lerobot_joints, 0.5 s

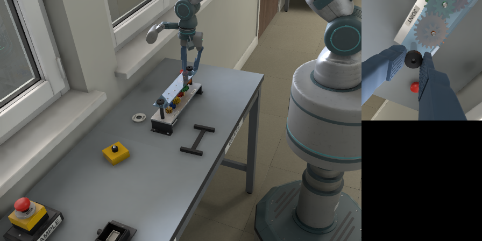R joints -19 37 105 2 34 71, 558 190 129, 7 5 -100, 81 58 8, 26. Torso joints 170. Base. Camera -342 1108 858, 57 -55 -61, -73 -68 -8
{"j1.pos": -19.2, "j2.pos": 36.6, "j3.pos": 105.0, "j4.pos": 2.3, "j5.pos": 33.5, "j6.pos": 71.5, "grip.pos": 28, "t1.pos": 169.9, "forward.pos": 0.0, "left.pos": 0.0, "turn_left.pos": 0.0}

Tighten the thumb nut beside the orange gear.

{"j1.pos": -20.2, "j2.pos": 36.8, "j3.pos": 104.6, "j4.pos": -6.5, "j5.pos": 35.3, "j6.pos": 146.0, "grip.pos": 0, "t1.pos": 169.9, "forward.pos": 0.0, "left.pos": 0.0, "turn_left.pos": 0.0}
